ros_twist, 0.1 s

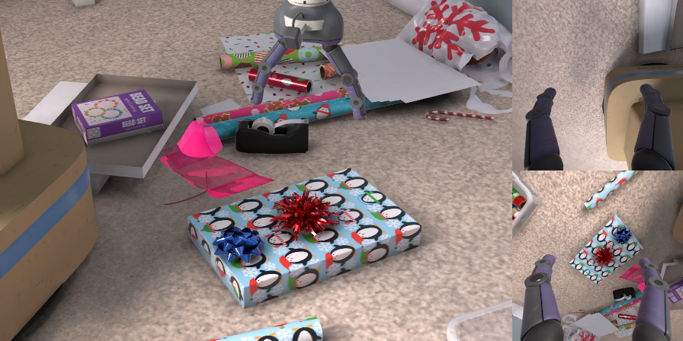R 199 -616 340, 0 0 -100, 0 100 0, 126, tips 0 -74 146, 0 74 147. L 292 280 340, 0 0 -100, 0 -100 0, 126, tips 0 75 146, 0 -74 147. Camera -737 -899 828, 80 31 -52, 35 -94 -2

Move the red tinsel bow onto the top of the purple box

right_twist: {linear: {x: -0.002, y: 0.002, z: -0.030}, angular: {x: 0.00, y: 0.00, z: 0.00}}
right_gripper: {position: 0.126}
right_thumb: {thumb_x: 0.000, thumb_y: 0.000, thumb_z: 0.000}
right_index: {index_x: 0.000, index_y: 0.000, index_z: 0.000}
left_twist: {linear: {x: 0.000, y: 0.000, z: -0.030}, angular: {x: 0.00, y: 0.00, z: 0.00}}
left_gripper: {position: 0.126}
left_thumb: {thumb_x: 0.000, thumb_y: 0.000, thumb_z: 0.000}
left_index: {index_x: 0.000, index_y: 0.000, index_z: 0.000}
